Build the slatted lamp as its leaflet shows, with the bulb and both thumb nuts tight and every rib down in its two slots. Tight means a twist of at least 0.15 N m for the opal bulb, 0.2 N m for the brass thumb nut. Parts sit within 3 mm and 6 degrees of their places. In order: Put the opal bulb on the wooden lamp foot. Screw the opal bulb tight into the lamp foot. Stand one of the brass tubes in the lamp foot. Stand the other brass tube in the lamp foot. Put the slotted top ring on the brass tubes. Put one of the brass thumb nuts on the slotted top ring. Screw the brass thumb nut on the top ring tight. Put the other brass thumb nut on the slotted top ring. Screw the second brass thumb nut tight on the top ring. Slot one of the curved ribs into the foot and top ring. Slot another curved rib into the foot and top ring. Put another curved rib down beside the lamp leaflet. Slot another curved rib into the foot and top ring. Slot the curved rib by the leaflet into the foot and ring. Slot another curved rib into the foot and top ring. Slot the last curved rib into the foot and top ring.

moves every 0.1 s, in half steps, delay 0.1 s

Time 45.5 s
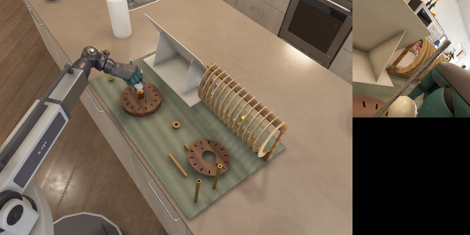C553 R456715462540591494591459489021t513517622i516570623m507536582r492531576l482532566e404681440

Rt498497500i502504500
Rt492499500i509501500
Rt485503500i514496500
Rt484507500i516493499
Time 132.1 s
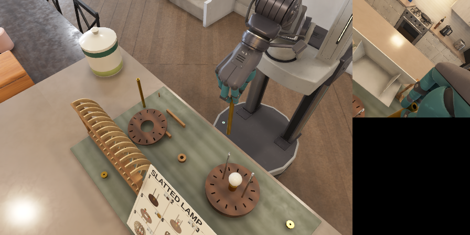C554 R536629351499600501427500431002t514538621i523551620m506558623r493528564l483531557e562594393

R543502422
R539504425498498500500
R534504433498496500500
R531504441
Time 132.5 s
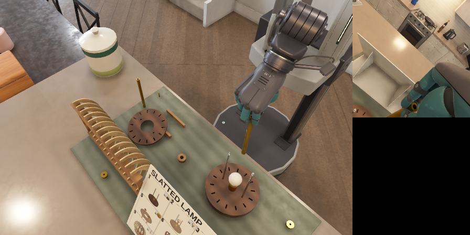C554 R544630338499600501428500430002t514538621i523551620m506558623r493528564l483531557e569594379

R527504446
R518502457498498498500
R513502469
R508502481
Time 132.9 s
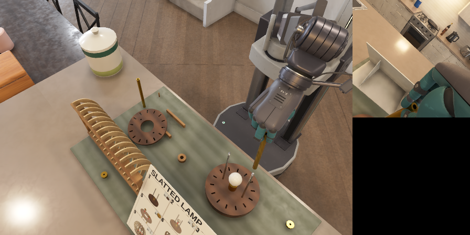C554 R549631327500600500429500429002t514538621i523551620m506558623r493528564l483531557e572594370

R503500488
hold
hold
R498500502
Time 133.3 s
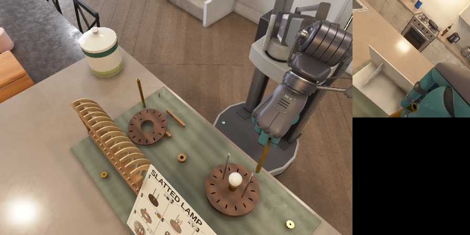C554 R549631326500600500429500429002t514538621i523551620m506558623r493528564l483531557e573594369

hold
hold
hold
hold
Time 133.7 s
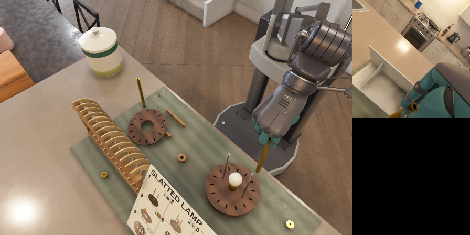C554 R550631326500600500429500429002t514538621i523551620m506558623r493528564l483531557e573594369

hold
R496498504
hold
hold
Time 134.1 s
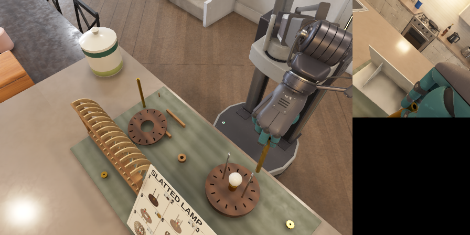C554 R549631327500600500429500429002t514538621i523551620m506558623r493528564l483531557e573594369

hold
R496500502500500502500
R498502502
R498506502500500504500
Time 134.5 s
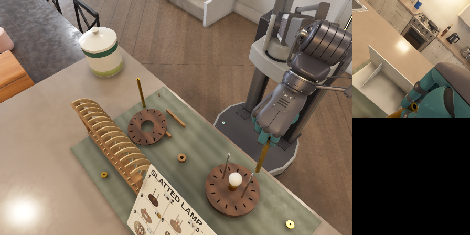C554 R549631327499600500429499429002t514538621i523551620m506558623r493528564l483531557e573594369

R498508502500500504500
R500508502499500506500
R498506502497500506500
R498506504
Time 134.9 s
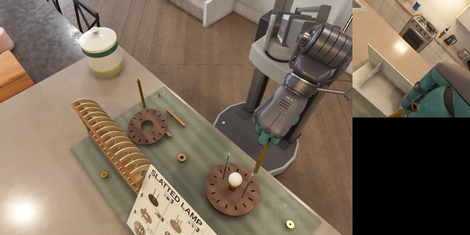C554 R550633327495600499430496429002t514538621i523551620m506558623r493528564l483531557e575597370

R496504504500500502500
R496502502
Rt499511496m499487494
hold
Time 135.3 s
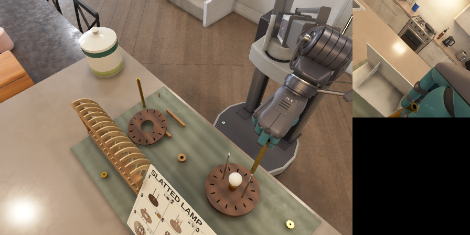C554 R549633327494600499430495429002t514538621i523551620m506558623r493528564l483531557e576598370

hold
hold
R498500500
R498502498
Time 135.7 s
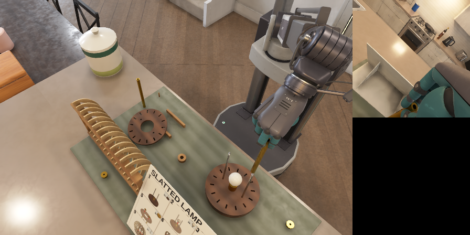C554 R549633327494600499430495429002t514537621i523551620m505557623r493528564l483531557e576598370

R498502498
hold
hold
hold
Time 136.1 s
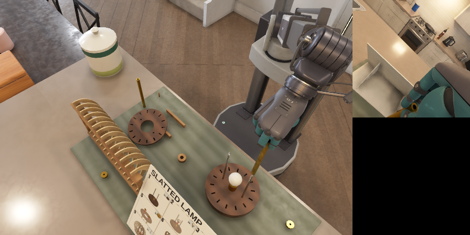C554 R550634327494600499430495429002t514537621i523551620m505557623r493528564l483531557e576598370

hold
R496500500
R494500499
hold
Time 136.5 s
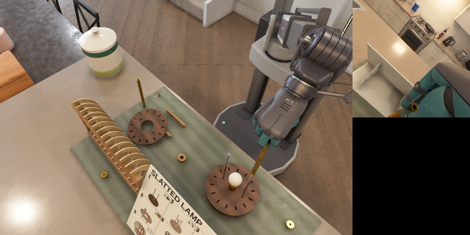C554 R549634327494600499430495429002t514537621i523551620m505557623r493528564l483531557e576598370

R496498500
hold
hold
hold
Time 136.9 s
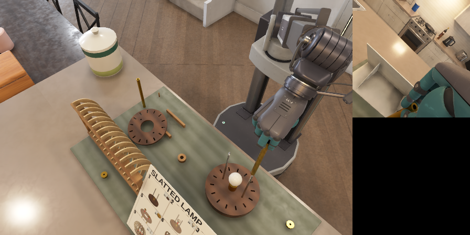C554 R549634326494600499430495429002t514537621i523551620m505557623r493528564l483531557e576598370

hold
hold
hold
hold
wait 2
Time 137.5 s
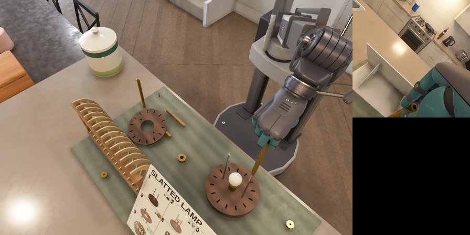C554 R549634326494600499430495429002t514537621i523551620m505557623r493528564l483531557e576598370

hold
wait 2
Rm500487493
hold
hold
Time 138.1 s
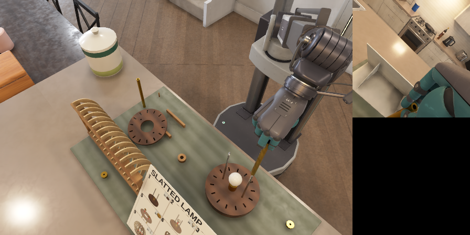C554 R549634326494600499430495429002t514537622i523551620m507557623r493528564l483531557e576598370

hold
hold
hold
hold
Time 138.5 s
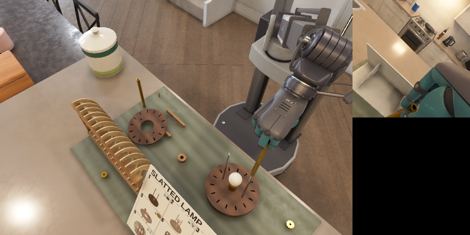C554 R549634326494600499430495429002t514537622i523551620m507557623r493528564l483531557e576598370

hold
hold
hold
hold
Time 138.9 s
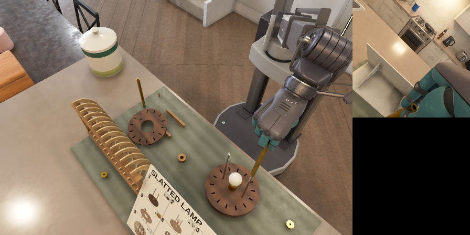C554 R549634326494600499430495429002t514537622i523551620m507557623r493528564l483531557e576598370

R499498506
R503498510
hold
hold
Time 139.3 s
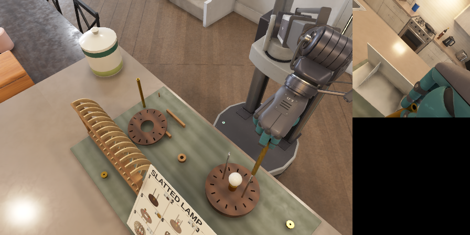C554 R550634328494600499430495429002t514537622i523551620m507557623r493528564l483531557e576598371

hold
hold
R498504502
R498508502
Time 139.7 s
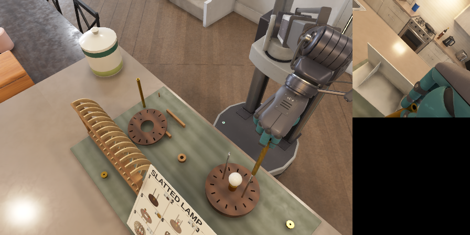C554 R550634328494600499430495429002t514537622i523551620m507557623r493528564l483531557e576598371

R498510500
R498508500
R498498500
hold
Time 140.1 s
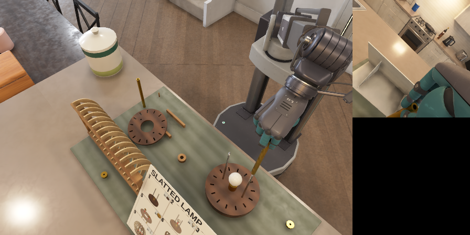C554 R550635328494600499430495429002t514537622i523551620m507557623r493528564l483531557e577599371

Rt500513495i500501500
R496500502
hold
hold
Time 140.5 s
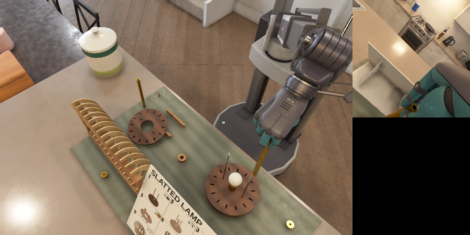C554 R550635328494600499430495429003t515537622i523552620m507557623r493528564l483531557e577599371

hold
R496496504
hold
R496498504
R496500504
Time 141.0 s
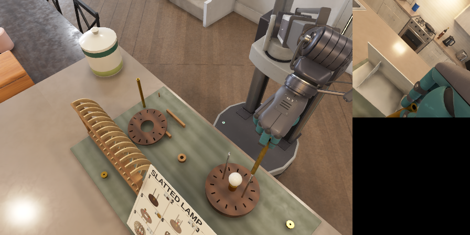C554 R550634328494600499430495429003t515537622i523552620m507557623r493528564l483531557e576599371

R496502504
R496504502
R496506502
R496508502
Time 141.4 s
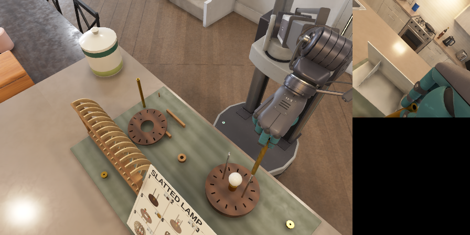C554 R550635328494600499430495429003t515537622i523552620m507557623r493528564l483531557e576599372

R498498500
hold
hold
R496500502t498513495i500499500
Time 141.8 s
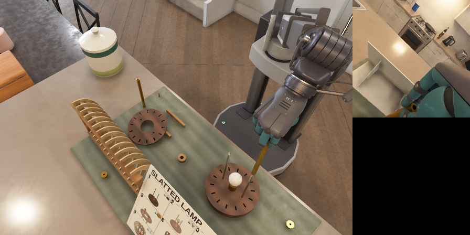C554 R550635328494600499430495429003t515537622i523552620m507557623r493528564l483531557e576599372

hold
hold
hold
R498504502
R496508502
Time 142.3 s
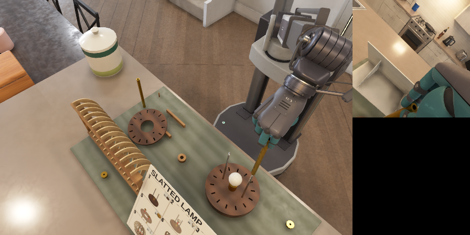C554 R550635328494600499430495429003t515537622i523552620m507557623r493528564l483531557e576599372

R496510502
R496508502
R498508502
R498506502
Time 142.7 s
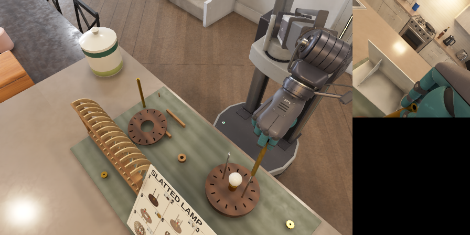C554 R550637329494600499430495429003t515537622i523552620m507557623r493528564l483531557e576601372

hold
hold
R494504495504500498500
R491508489506500499500
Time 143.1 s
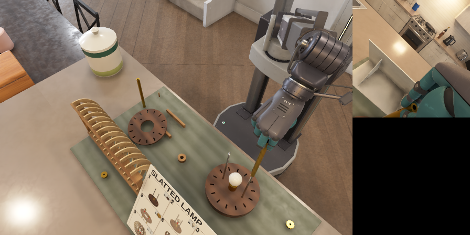C554 R550638328494600501430497429003t515537622i523552620m507557623r493528564l483531557e576602371

R493512491504500498500
R496516498m498489495
R498526502
R498538502
